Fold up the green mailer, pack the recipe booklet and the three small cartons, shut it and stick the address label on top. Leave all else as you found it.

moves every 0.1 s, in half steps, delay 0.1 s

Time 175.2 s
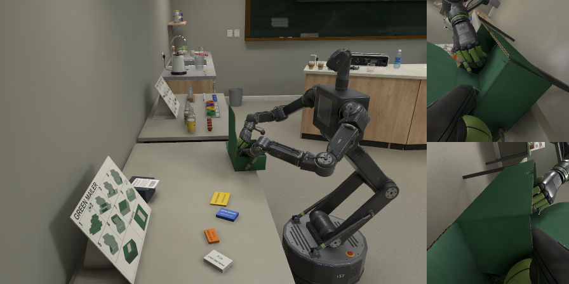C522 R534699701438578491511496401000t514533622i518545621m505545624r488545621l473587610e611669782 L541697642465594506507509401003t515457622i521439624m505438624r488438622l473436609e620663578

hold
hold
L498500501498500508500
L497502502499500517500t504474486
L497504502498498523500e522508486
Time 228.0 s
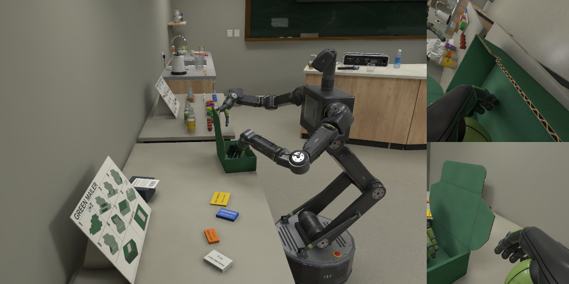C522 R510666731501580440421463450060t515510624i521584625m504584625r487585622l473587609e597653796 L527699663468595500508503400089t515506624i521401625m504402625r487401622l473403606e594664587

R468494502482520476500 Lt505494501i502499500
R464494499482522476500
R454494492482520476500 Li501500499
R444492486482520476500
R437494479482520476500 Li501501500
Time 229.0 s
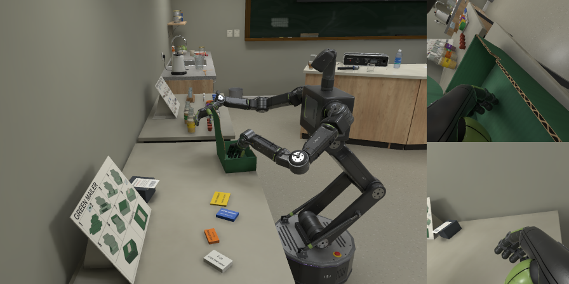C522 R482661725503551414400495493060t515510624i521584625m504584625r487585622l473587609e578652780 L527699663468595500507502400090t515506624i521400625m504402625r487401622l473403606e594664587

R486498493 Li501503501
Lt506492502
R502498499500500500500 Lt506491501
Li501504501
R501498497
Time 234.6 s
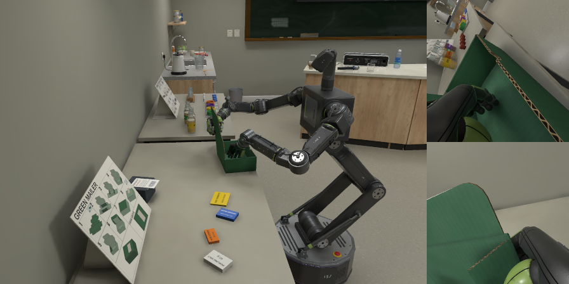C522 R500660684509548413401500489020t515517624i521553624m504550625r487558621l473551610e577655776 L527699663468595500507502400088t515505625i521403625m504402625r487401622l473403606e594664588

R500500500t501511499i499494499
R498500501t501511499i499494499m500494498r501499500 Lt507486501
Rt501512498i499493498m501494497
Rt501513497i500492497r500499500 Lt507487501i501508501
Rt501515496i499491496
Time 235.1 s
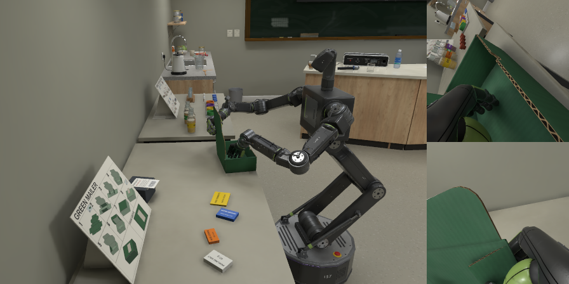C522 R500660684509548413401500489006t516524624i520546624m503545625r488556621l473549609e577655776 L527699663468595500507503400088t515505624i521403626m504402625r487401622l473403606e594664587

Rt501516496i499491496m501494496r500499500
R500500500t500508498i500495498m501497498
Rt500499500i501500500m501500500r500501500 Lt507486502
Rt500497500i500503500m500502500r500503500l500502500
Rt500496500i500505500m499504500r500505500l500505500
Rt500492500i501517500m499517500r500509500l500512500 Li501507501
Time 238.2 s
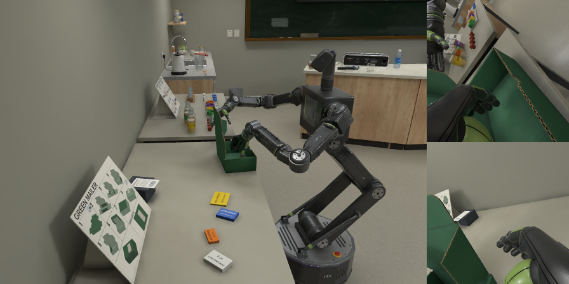C522 R510660717511550414401496485088t515496624i521598625m504599625r488599621l473596607e595651796 L532684663469595498516503401081t518499625i521403625m504402625r487401622l473403606e593660584

R528502499517478522500 L510448449512488492500
R531502497517476522500 L515468428518482488500
R532502498517476522500 L518484414521478484500
R532502498517476522500 L520490409521478484500
R529502498517476522500 L518492410522478486500
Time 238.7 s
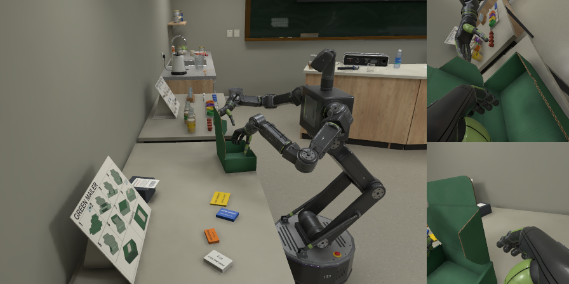C522 R517662719516566426409481463088t515496624i521598625m504599625r488599621l473596607e597651797 L535672648478597507530513406087t515505624i521402625m504402625r487401622l473403606e600656573

R529502498517476522500 L516494414522478486500
R531502499516474521500 L514492415522476483500
R531504499516474521500e503492505 L512490416522476483500e555484464
R531502499515476524500 L508490421522478486500
R531502497515476524500 L508490424522478486500
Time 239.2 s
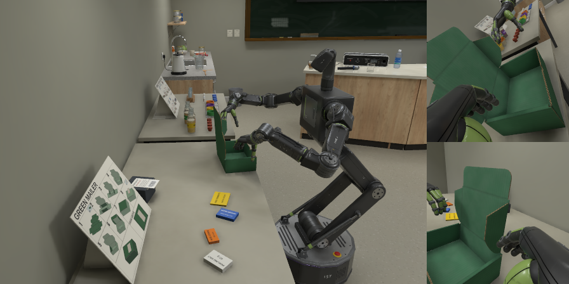C522 R525664719517580442426471439088t515496624i521598625m504599625r488599621l473596607e598650798 L539669625489596524553526419087t515505624i521402625m504402625r487401622l473403606e618654560

R528506489516476521500 L503492431521476484500
R525508477516476521500 L495492444521476484500
R522510464517476522500 L487492461524478485500
R519512452517476522500 L480494477524478485500
R516512444515476524500 L476494485521476484500
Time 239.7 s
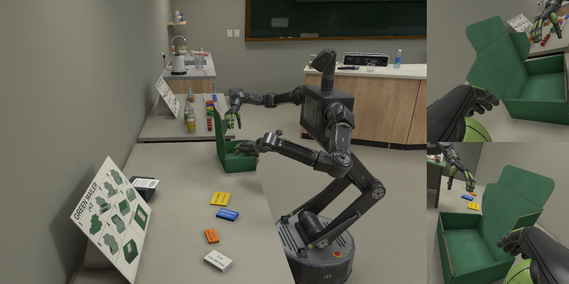C522 R532667715510591459449469420088t515496624i521598625m504599625r488599621l473596607e596650797 L538667608496590543573532440087t515505624i521402625m504402625r487401622l473403606e626652556

R516512444515476524500 L475494487521476484500
R516512444517476522500 L475494490522478486500
R514512444517478522500 L475494490522478486500
R507512445514476522500 L475494490522476486500
R500508448514476522500 L475494490522476486500
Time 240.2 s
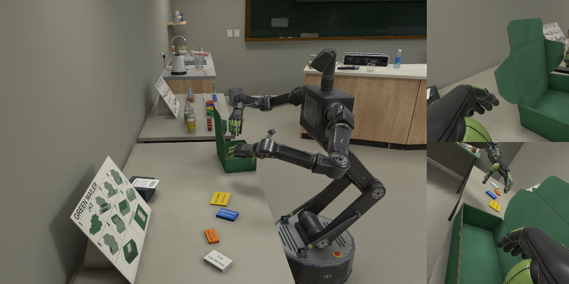C522 R535671699497597476475476406088t515496624i521598625m504599625r488599621l473596607e587653788 L530665606498580560589530464087t515505624i521402625m504402625r487401622l473403606e624654558

R495506451515476524500 L475496490522478486500
R492506451515476524500 L470494491522478486500
R490508452517478522500 L463494495522476486500
R490508454515478524500 L450494499522476486500
R491518460513478520500 L437492505521476484500e454500520
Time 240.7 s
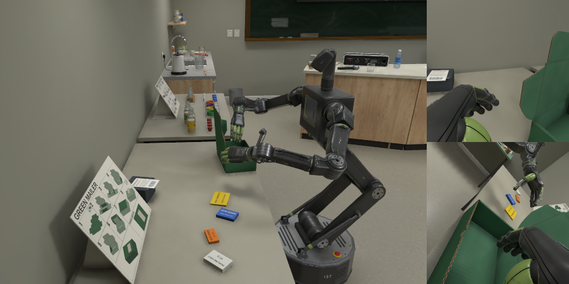C522 R532674685480597488502488401088t515496624i521598625m504599625r488599621l473596607e576653775 L521664603493566575597521491087t515505624i521402625m504402625r487401622l473403606e621656559

R492536469510484515500 L424492511521476484500e444496527
R497558481507490510500 L420490513522478486500e438496533
R500580493e512528497 L423490514520478487500
R503582501 L437492510515482490500
R503570505 L457492507510486493500
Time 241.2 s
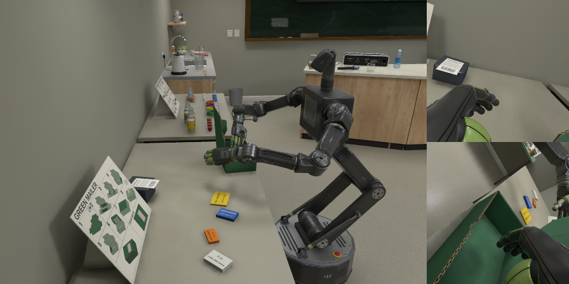C522 R529687678470595494516498401088t515496624i521598625m504599625r488599621l473596607e573657768 L500662606485551585599505515087t515505624i521402625m504402625r487401622l473403606e606655568

R505554504 L477496505507492496500
R504536502 L493496504
R503524501 L501496502500498500500
R501524502
R499526503 L498500501
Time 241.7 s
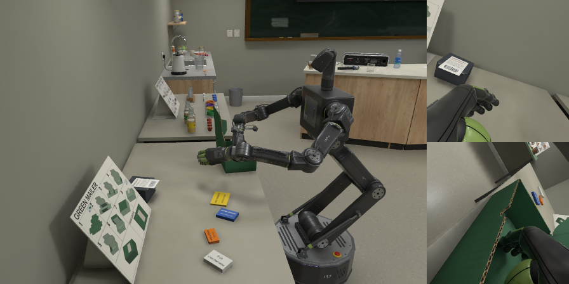C522 R529699678469595493515497401089t514494624i520598626m504599625r488599621l473596607e577662768 L494661607481547587598500521087t515505624i521402625m504402625r487401622l473403606e601654571

Rt502502501
hold
Rt503503501
Ri502502500
Rt503504501
Ri502503499
Rt503504501 L496500500
Rt504505501i502503499
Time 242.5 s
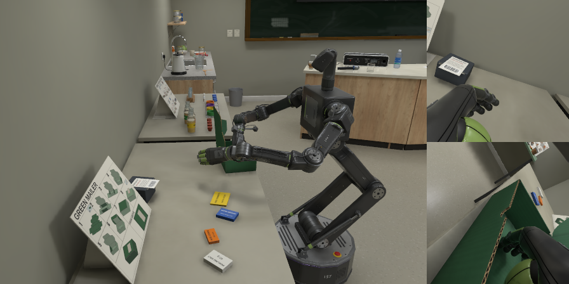C522 R530699678469595493515497401089t514494624i520597626m504599625r488599621l473596607e577662768 L494661607481547586598500521087t515505624i521402625m504402625r487401622l473403606e601654571

R499526503502498499500 L497500502
Ri502503500
hold
Rt503506501i503503500 L498500501t500492500i500507500m500507500r500506500l500506502
L500500512t500486500i500513500m500513500r500512500l500510503
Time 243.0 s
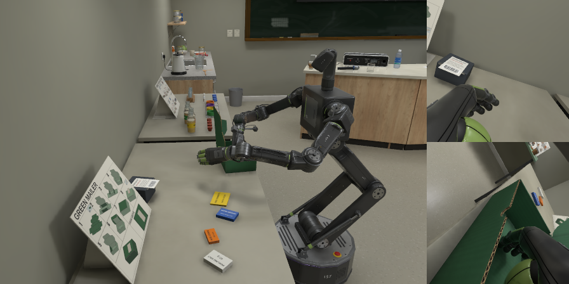C522 R529699678468595493516498401089t515494624i521598625m504599625r488599621l473596607e576662768 L493661607481547586598500521087t515504624i521402625m504402625r487401622l473403606e601654572

L503500527i500512500m500512500r500512500l499506502
L506500542t500489500i500506500m500503500l499502500
Rt503507502 L509498551t500498500i500502500m500502500r500503500l499499499
L520498549
L529500538r500501500l500502500
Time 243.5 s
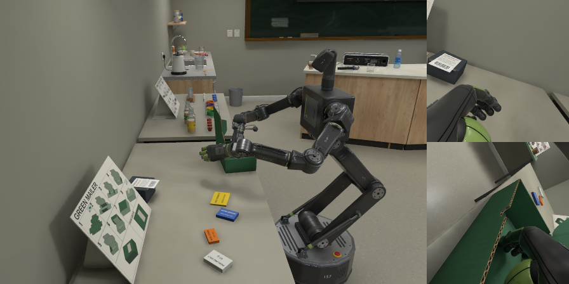C522 R529699678468595493516498401089t515494624i521599625m504599625r488599621l473596606e576662768 L496661617481547586598500521060t515489624i521415625m504414625r487414622l474416611e602655571

L542500525l499497499
Rt503507501 L553500516m500501500
L557500515
L557500518l499495498e547494470
Rt503508501 L551504527e537492476
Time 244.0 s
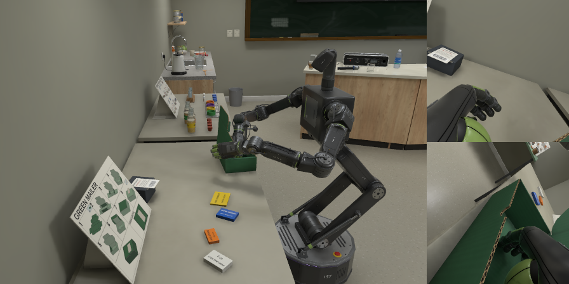C522 R529699678468595493516498401089t515494624i521599625m504599625r488599621l473596606e576662768 L509661623481547586598500522059t514489624i521415625m504415625r487415622l474417611e612656565

Ri502502499 L541506538
L524500549t502504500
L507494555
Rt503509502i502501500 L489490560t503506501
L478490557
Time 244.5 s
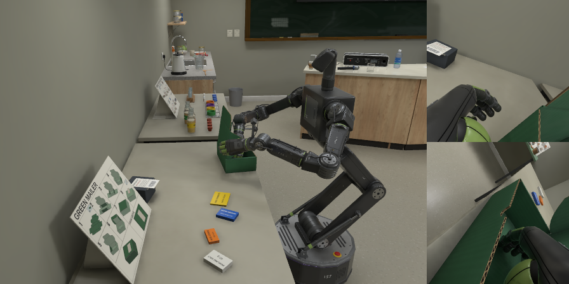C522 R529699678468595493516498401090t515494624i521599625m504599625r488599621l473596606e576662768 L517661634481547586598500522058t513488624i521415625m504416625r487415622l474417611e616656562

R502526503t503510502 L477490546t504505501
L482494531
L489496516t503500500
L494498506t503499500
Ri502500501 Lt503498500
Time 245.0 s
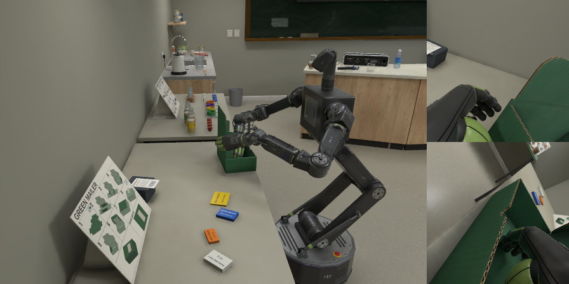C522 R529699678468595493516498401089t515495624i521599625m504599625r488599621l473597606e576662768 L513659642481547586598500521063t515494625i521415625m504416625r487415622l474416611e609658567

Lt503498500
L495500503t501501500i500505500m500505500r500505500l499498499
Rt503510501i502500500 L492500505t500501500l499498499
L487500509i500505500m500505500r500505500l499498498
Ri502499500 L480500513i500505500m500505500r500505500
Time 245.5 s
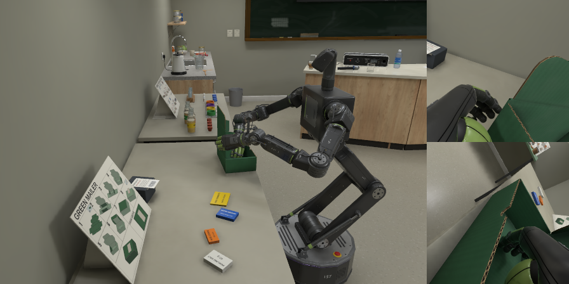C522 R529699678468595493516498401089t515495624i521599626m504599625r488599621l473597606e577662768 L512659643481547586598500521059t515494624i521420625m504420625r487419622l474418611e609658568

L473500517i500505500m500505500r500505500
L471502518i500505500m500505500r500505500l499503499
Rt504510502 L475500516t501500500i500505500m500505500r500505500l500506500
R501526502 L486500511i500505500m500504500r500505500l500506500
Ri502498500 L495502508i500504500m500504500r500505500l500506500
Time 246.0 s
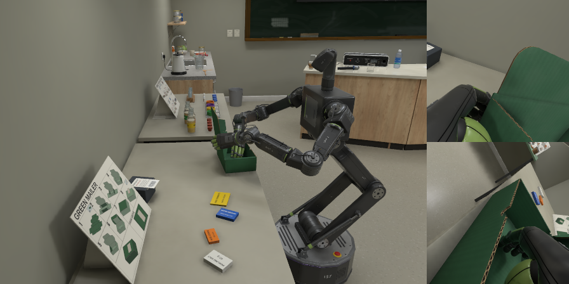C522 R529699678468595493516498401089t515495624i521599625m504599625r488599621l473597606e576662768 L507659647481547586598500521053t514495624i521427625m504427625r488427622l473420609e603659573

Rt504511502 L502502506i500504500m500504500r500505500l500506500
Ri502497500 L504502507i500504500m500504500r500505500l500506500
L505502504i500504500m500504500r500505500l500506500
L505502504i500504500m500504500r500505500l500505500
Ri502497501 L505502504i500504500m500504500r500505500l500505500
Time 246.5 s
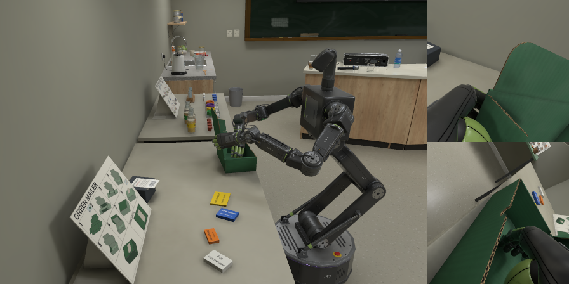C522 R529699678468595494515498401089t515495624i521599624m504599625r488599621l473597606e576662768 L508659649481547586598500521047t515496624i521434625m504433625r488434622l473429609e603659573

L505502504t500499500i500505500m500504500r500505500l500505500
Ri502496502 L501502502i500505500m500504500r500505500l500505500
L497502502i500499500m500504500r500505500l500504500
L493502500i500498500m500505500r500500499l500504500
Rt504512502 L490500499m500505500r500499500l500504500
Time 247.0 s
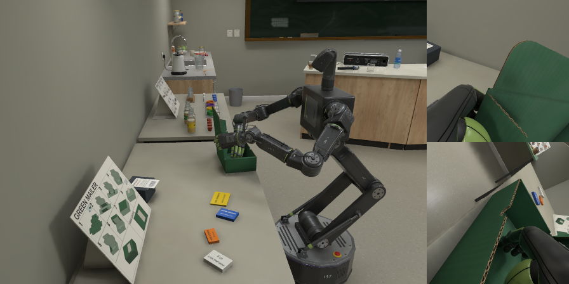C522 R529699678468595493516498401089t515495624i521599625m504599625r488599621l473597606e576662768 L508660649481547586598500521043t515496624i521437625m504439625r487441622l473436609e603660573

Ri503496501 L490500499m500502500r500498500l500504500
L490500499t501481500i500508498m500502499r500501500l500504500
Ri503495501 L492500498t502465496i499516495m500505497r500504499
L493500500t503456490i499520492m500509495r501505498
Ri502495501 Lt502469492i499516493r501505498
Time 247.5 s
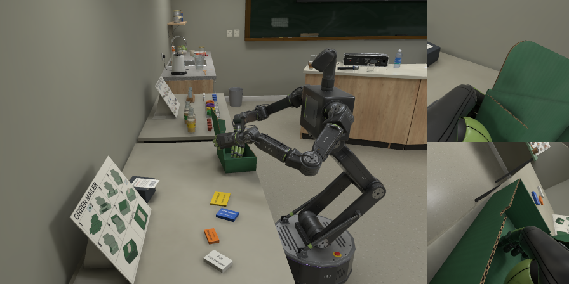C522 R529699678468595493515498401089t515495624i521599625m504599625r488599621l473598606e576662768 L507660649481547586598500521016t516476624i520445623m504445624r487442621l473442609e602659574

Lt501479492i499522492m501513497l500508500
L499500498t501479492i499523491m501513497l500509500
Ri502494501 Lt501477491i499524490m500514496
Lt502471488i498524489m499513495
Lt502469487
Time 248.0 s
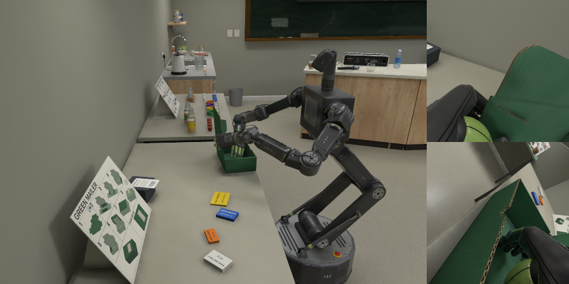C522 R529699678468595493516498401089t515495624i521599625m504599625r488599621l473598606e576662768 L506659649481547586598500522004t516471623i520452624m507452624r488446620l473450609e602659574

Lt502468486
Rt504513502 Lt502468487i498520489
Lt501484495i499510495m501505497
Lt501500500i500499500m501500500
Lt500502500i500497500m500497500r500497500l500497500
Lt500504500i500495501m500495500r500495500l499495500
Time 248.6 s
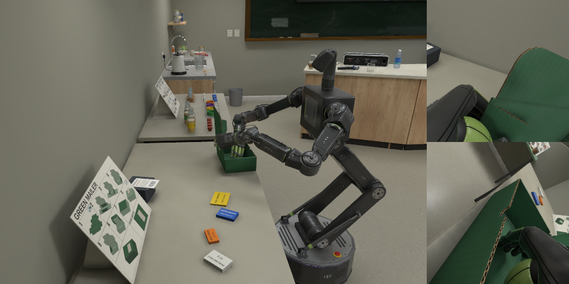C522 R529699678468595493516498401089t515494624i521599625m504599625r488599621l473598606e576662768 L506659649481547586598500522006t516474624i521452625m505452625r488446619l473451609e602659574

Lt499509500i500480502m500478502r500487501l499485501
Lt499522500i501465500m500470501r500481502l498474501
Ri501494501 Lt500533498i499466498m500465499r500475503l501470501
Lt500531497i499476499m499478499l500474499
Lt501521496i499490500r499486500l501485498
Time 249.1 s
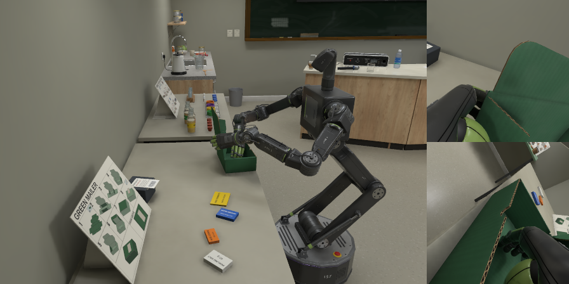C522 R529699678468595493516498401089t515495624i521599625m504599625r488599621l473598606e576662768 L506660649481547586598500521071t515502624i521416625m505417626r488421622l472419611e602659574

Rt504513502i501493501 Lt498509498i500498501r499492499l501493498
L503500498t499501500
Ri502493501 L512500497t502497501
L526500493t502493502
L542498487t501490503
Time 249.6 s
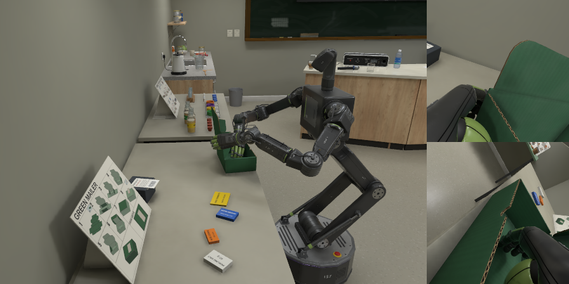C522 R529699678468595493516498401089t515494624i521599625m504599625r488599621l473598606e576662768 L508660649481547586598500521088t515514621i521411626m504411626r487410622l473408608e603660573

L546498480t499490503e541492464
L544500469t499491502
R502522503i502492502 L536502456t499491501
R500516504 L527500447t500492500
R502502503 L520498439
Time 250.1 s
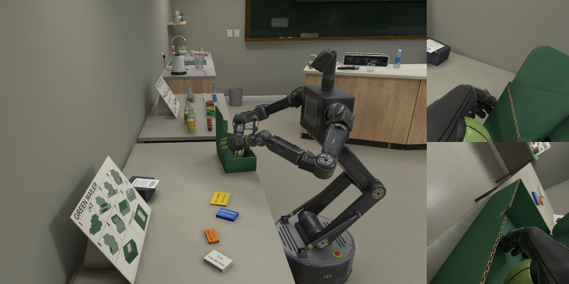C522 R529699678469595493516498401089t515495624i521599625m504599625r488599621l473598606e576662768 L520660639481547586598500522074t515500625i521410626m504410626r487410622l473408608e614658564

R504482502 L516500437
R506454501 L516498440
R509426503t499496500i499502500 L517498441498502501500
R513410506500502500500t497490499i498506499 L520498449491502501500
R516404506t497490498i498506499 L523498461483502499500
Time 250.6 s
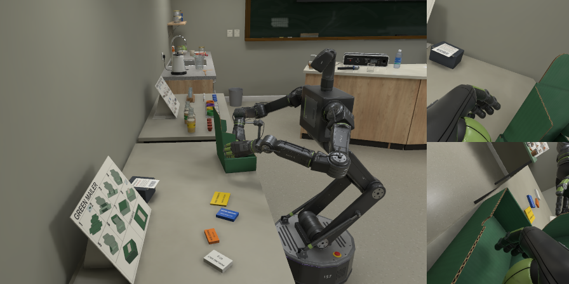C522 R530687678469595494516498401077t518504626i522593627m504599625r488599621l473598606e575658768 L524660622481548586598500521070t515496625i521411626m504411626r487410622l473408608e625652556

R516416514498506494500i499504499 L525502477476504499500
R518438524496514491500t499497499 L527502487469504501500
R518460536497522488500 L530502490466504498500
R521478544496528483500 L531502492464506499500
R520490546494530480500 L531504492464506499500
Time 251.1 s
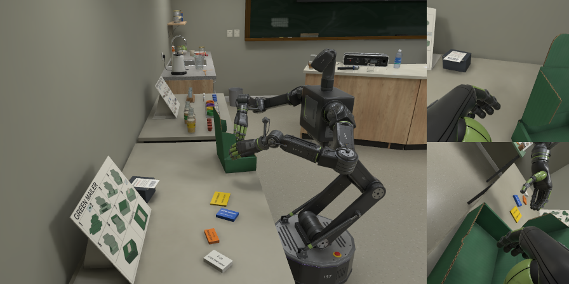C522 R535670684476597495502495400088t515495624i521598626m504599625r488599621l473598606e573651773 L531662615484569571598505517070t515496625i521411626m504411626r487410622l473408608e630645552

R519492547494530480500 L531504492464506499500
R517492549495530482500 L532504494464504499500
R519492547495532482500 L532504494464504499500
R516492547495532484500 L532506494464506499500
R510492546495532489500e532484542 L532506494464506499500
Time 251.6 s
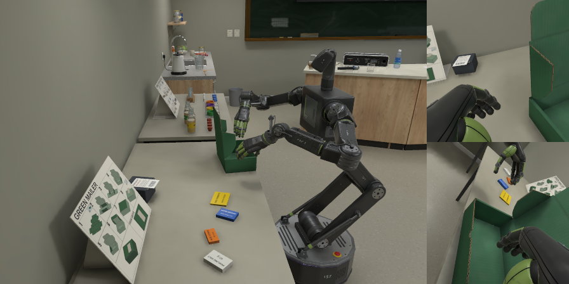C522 R541668697492600494471492405088t515495624i521598626m504599625r488599621l473598606e581650784 L539664612486589544599510509070t515496625i521411626m504411626r487410622l473408608e632641550

R504496543496534493500 L532506494464506499500
R497498543498536497500 L531504492464506499500
R494498542500536500500 L531504492466504498500
R493498540499536503500 L529506493468504499500
R494498539499536503500 L523504495474504500500
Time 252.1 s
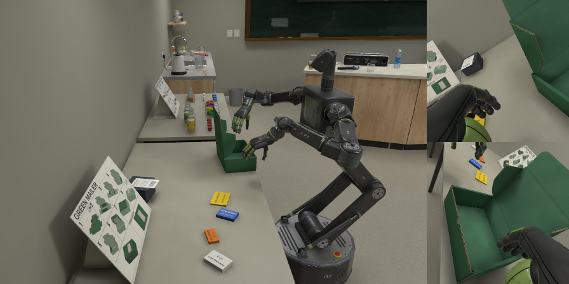C522 R541667709494600493441491420088t515495624i521598626m504599625r488599621l473598606e590646795 L547667608488598512599512501070t515496625i521411626m504411626r487410622l473408608e633638550

R493498540500536500500 L515502497481502500500
R493498540500536500500 L510500501490502499500
R493498540499536503500
R494498542499536503500
R496498541498536501500
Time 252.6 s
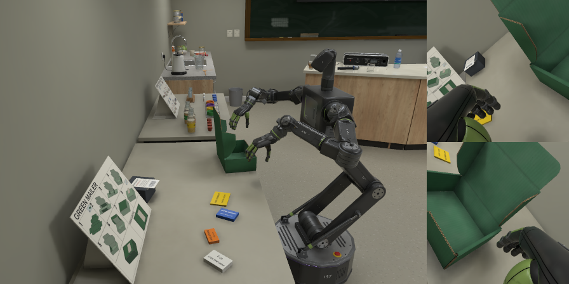C522 R539667720490599495417489445088t515495624i521598626m504599625r488599621l473598606e597643800 L550668607488599501599512498070t515496625i521411626m504411626r487410622l473408608e632638550

R493498538500534500500
R492498536501534502500
R495498529499528503500
R497498521500518500500
R499500513500510500500
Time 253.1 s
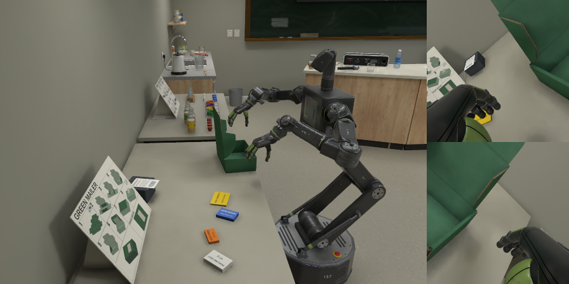C522 R537667730488599497405488472088t515495624i521598626m504599625r488599621l473598606e602642803 L550668607488599501599512498070t515496625i521411626m504411626r487410622l473408608e632638550

hold
hold
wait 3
R503496501 L504498500
L506498501
hold
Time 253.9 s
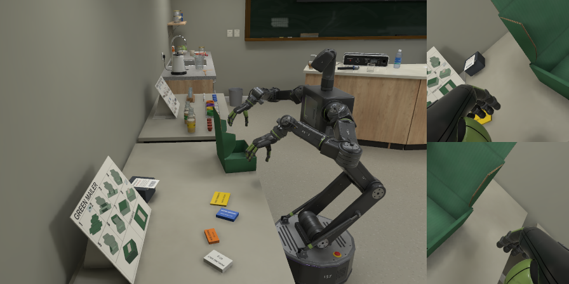C522 R537667731488599498404488475088t515495624i521598626m504599625r488599621l473598606e602642804 L550668607488599501599512498070t515496625i521411626m504411626r487410622l473408608e632638550

hold
hold
R503494501e500492500 L502492499e499488498
R503480501e500478500 L502480499e499474498
R503462501e497468499 L502462499e498468501
R500456500e496466498 L501456502e497466502
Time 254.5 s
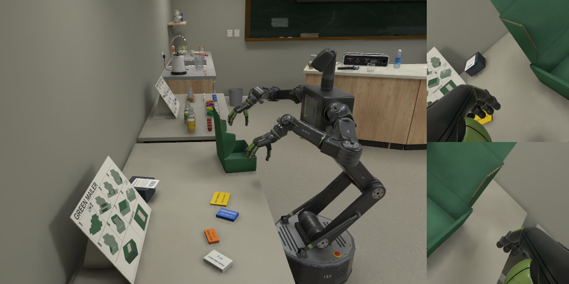C522 R537665731488599498404488475088t515495624i521598626m504599625r488599621l473598606e602639804 L551666607488599501599512498070t515496625i521411626m504411626r487410622l473408608e632636550

R500458500e496464498 L501456502e497464502
R501460502e499464498 L502460499e498464501
R503466501e500466500 L502466499e500466500
R503470501e500470500 L503470501e501468502
R503476501e502470499 L503478501e503470501
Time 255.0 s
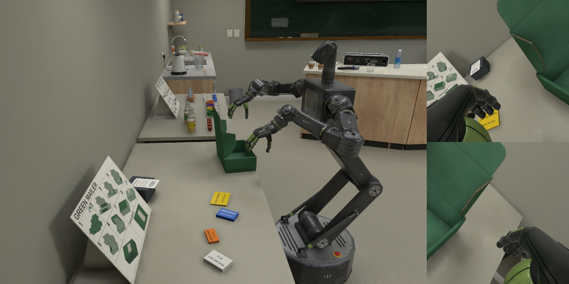C522 R537655731488599498404488475088t515495624i521598626m504599625r488599621l473598606e601630804 L550655607488599501599512498070t515496625i521411626m504411626r487410622l473408608e632626550

Re503480501 L503490501e503482501
Le501494502
hold
L503496501498500501500
hold
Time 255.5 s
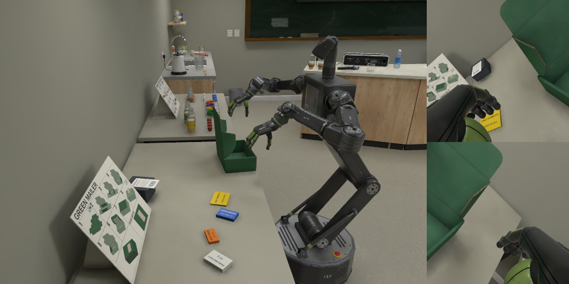C522 R537652731488599498404488475088t515495624i521598626m504599625r488599621l473598606e602625804 L551652607488599501599512498070t515496625i521411626m504411626r487410622l473408608e632622550

B500501500
B499506500
B498515501
B498524501
B497531501
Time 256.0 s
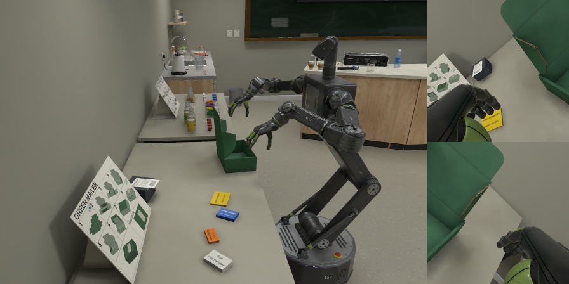C522 R537652729488599497404488475088t515495624i521598626m504599625r488599621l473598606e603625801 L551652605488599500599512498070t515496625i521411626m504411626r487410622l473408608e633622547

B495539501
B494546502
B494551502
B494555502
B494559502
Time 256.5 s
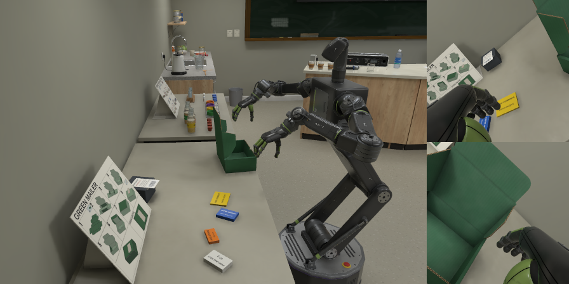C522 R543652705488599497404488474088t515495624i521598626m504599625r488599621l473598606e607625778 L557652581488599500599512498070t515496625i521411626m504411626r487410622l473408608e639622525

B493562502
B493563502
B493563502
B492562502
B493560502
